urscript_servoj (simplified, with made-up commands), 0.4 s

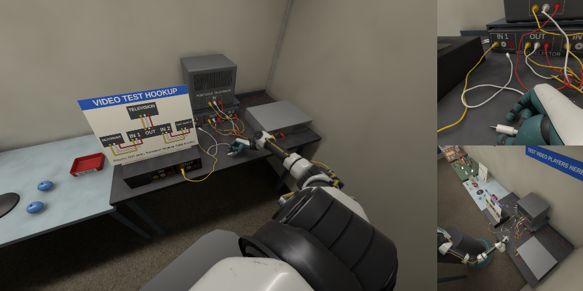R joints 2 53 75 102 -42 -9, 459 -467 15, 21 64 -74, 96 -26 5, 11, tips 15 28 124, 15 65 125, 6 43 74, -10 40 66, -21 39 60. Torso joints 367. Base. Head -38 45. Camera 66 -56 669, 54 -43 -73, -62 -79 1
servoj([0.0264, 0.9224, 1.3028, 1.7775, -0.7412, -0.1524])
rq_move(225)
set_thumb([0.015, 0.028, 0.124])
set_index([0.015, 0.065, 0.125])
set_middle([0.006, 0.043, 0.074])
set_ring([-0.010, 0.040, 0.066])
set_little([-0.021, 0.039, 0.060])
set_torso([0.367])
set_base([0.000, 0.000, 0.0000])
set_head([-0.6668, 0.7897])

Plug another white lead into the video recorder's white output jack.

servoj([0.0783, 0.9082, 1.2440, 1.7573, -0.8358, -0.1533])
set_index([0.015, 0.066, 0.125])
set_middle([0.007, 0.043, 0.073])
set_ring([-0.010, 0.041, 0.066])
